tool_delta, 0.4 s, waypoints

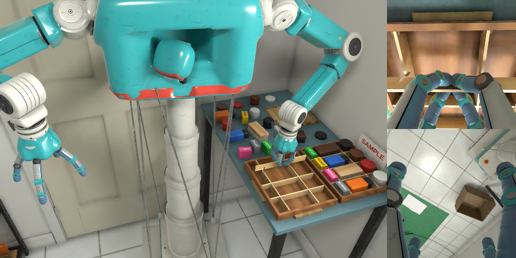R -331 537 528, 0 100 0, 99 0 13, 126, tips 0 -73 123, 72 0 123, 0 72 123, -72 0 123. L 315 808 858, -2 100 -1, 48 2 88, 4, tips 0 8 122, 8 0 123, 0 -9 123, -9 0 123. Base. Camera 864, 0 61 79, 100 0 0

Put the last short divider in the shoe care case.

R500500500t500500500i500500500m500500500r500500500 L499498508502502499496t500491495i484499490m499517489r517499490 B500500500
